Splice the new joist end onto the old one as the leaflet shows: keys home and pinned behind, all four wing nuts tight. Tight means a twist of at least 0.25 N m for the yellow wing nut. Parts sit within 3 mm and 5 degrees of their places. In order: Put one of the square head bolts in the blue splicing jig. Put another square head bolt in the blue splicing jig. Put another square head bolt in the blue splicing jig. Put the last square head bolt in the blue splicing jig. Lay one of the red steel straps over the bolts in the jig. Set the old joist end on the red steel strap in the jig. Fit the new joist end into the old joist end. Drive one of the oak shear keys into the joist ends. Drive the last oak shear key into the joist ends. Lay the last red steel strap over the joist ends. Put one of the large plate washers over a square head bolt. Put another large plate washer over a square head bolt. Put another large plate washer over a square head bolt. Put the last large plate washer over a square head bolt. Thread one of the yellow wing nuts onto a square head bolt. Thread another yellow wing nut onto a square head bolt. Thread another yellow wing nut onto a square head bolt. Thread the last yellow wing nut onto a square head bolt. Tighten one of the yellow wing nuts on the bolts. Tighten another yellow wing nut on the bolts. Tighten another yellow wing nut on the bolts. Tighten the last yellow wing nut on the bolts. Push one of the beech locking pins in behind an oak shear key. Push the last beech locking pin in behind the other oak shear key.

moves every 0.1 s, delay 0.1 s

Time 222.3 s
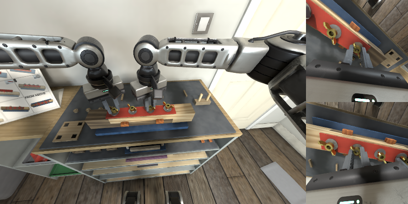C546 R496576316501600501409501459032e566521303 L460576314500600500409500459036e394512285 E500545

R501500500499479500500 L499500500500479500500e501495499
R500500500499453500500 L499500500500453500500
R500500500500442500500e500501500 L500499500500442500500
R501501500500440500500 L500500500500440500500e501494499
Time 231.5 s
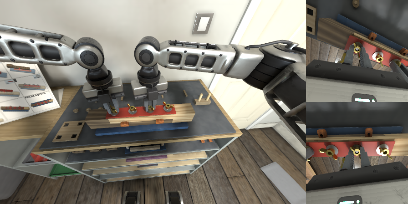C546 R496577316500600500596500528018e566526303 L460576313500600500596500528018e396504284 E500545

R501500500500558500500e500497500 L500500500500559500500
R501500500500560500500 L500500500500561500500
R501500500500561500500e499496500 L501500500500561500500
R500499499500561500500 L501500500500560500500
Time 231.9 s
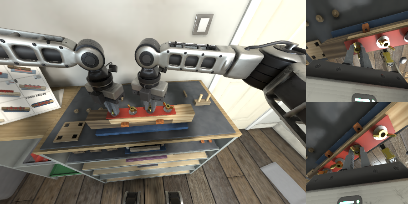C546 R496578317500600501588500453017e567526303 L460578313500600500588500452018e396507284 E500545

R500499499500561500500 L501501500499560500500e498506500
R500499499499560500500e498496500 L501501500499561499500
R500499499499560500500 L501501499499561499500
R500500499500561500500 L501501499500560500500e499505501
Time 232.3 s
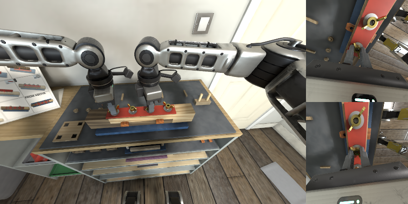C546 R496577316500600501518501402017e567524303 L460576314500600500517500401018e395508284 E500545

R500500499500561500500 L501501499500560500500
R500499499499560501500e499497500 L501501499499561500500
R500499499499560501500 L500501499499561500500
R500499499500557500537 L500501499500557500537e499504500
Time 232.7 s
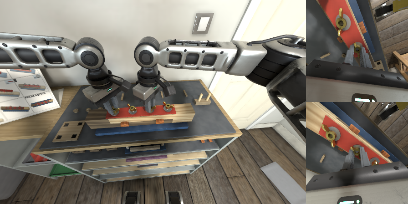C546 R496577316501600501434501425017e566523303 L460577314500600500434500425018e395511285 E500545

R500499499500537500500 L500501499500537500500
R500499499499511500500 L500500500500511500500
R500500500499478500500 L500500500500478500500
R500501500500453500500e500500500 L500500500500452500500e500495499
